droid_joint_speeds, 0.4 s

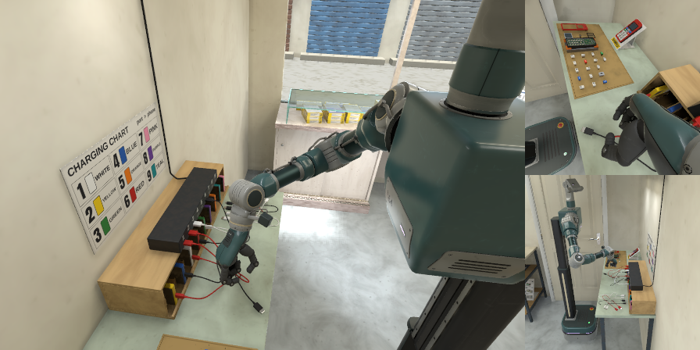R joints 18 48 -45 112 61 -64 6, 370 -100 97, -38 6 -92, 69 68 -24, 14, tips 17 27 107, 17 68 108, 6 43 74, -10 40 66, -21 39 60. Torso joints 903. Base. Camera 285 386 731, 8 -84 -54, -99 -12 3

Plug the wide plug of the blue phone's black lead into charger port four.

[-0.39, -0.05, 0.08, -0.48, 0.82, 0.65, -1.08, 0.85, 0.000, 0.000, 0.000, 0.000, 0.000, 0.000, 0.000, 0.000, 0.000, 0.000, 0.000, 0.000, 0.000, 0.000, 0.000, 0.000, 0.000, 0.000, 0.000]
